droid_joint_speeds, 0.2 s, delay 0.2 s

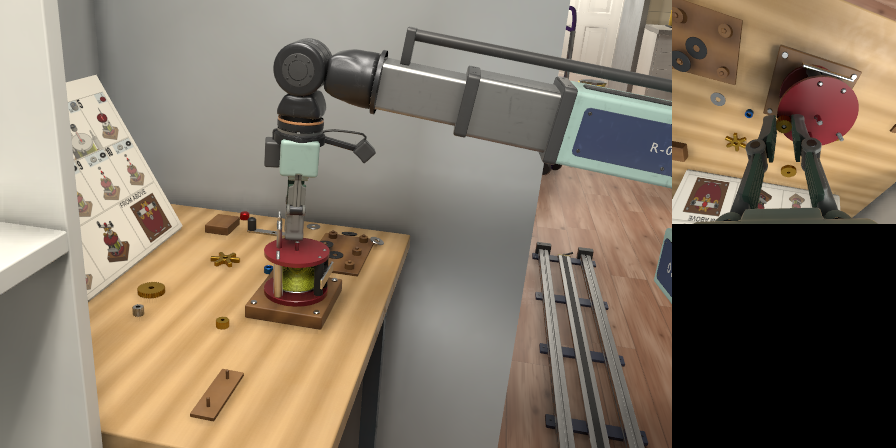R joints 4 97 94 90 0 -95 165, 695 -49 106, 4 0 -100, -19 98 0, 17. Torso joints 620. Base. Camera 557 847 466, 8 -93 -36, -99 -10 4

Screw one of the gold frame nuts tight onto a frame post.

[0.00, 0.00, 0.000, 0.000, 0.00, 0.00, 0.00, 0.67, 0.000, 0.000, 0.000, 0.00]
